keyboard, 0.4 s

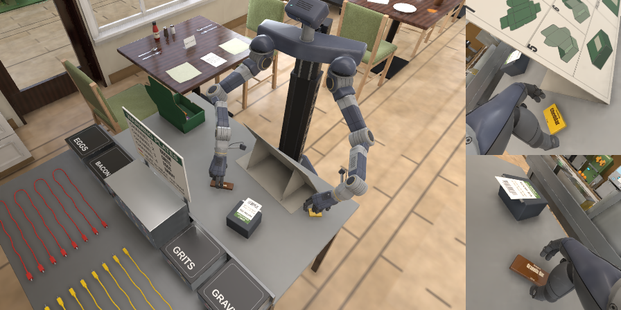R -54 1208 911, 1 100 0, -22 0 -98, 61, tips 15 9 124, 24 85 125, 6 85 125, -10 40 66, -21 39 60. L 386 1209 750, 0 100 0, 100 0 -5, 80, tips 15 1 124, 24 -95 125, 7 -94 125, -10 -40 66, -22 -39 60. Base. Camera 2035, 0 75 67, 100 0 0

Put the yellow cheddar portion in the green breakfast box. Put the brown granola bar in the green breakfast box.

R> f30 x11 thumb 0 8 0 index 0 -8 0 middle 0 -8 0 L> f30 x11 thumb 0 -8 0 index 0 8 0 middle 0 7 0
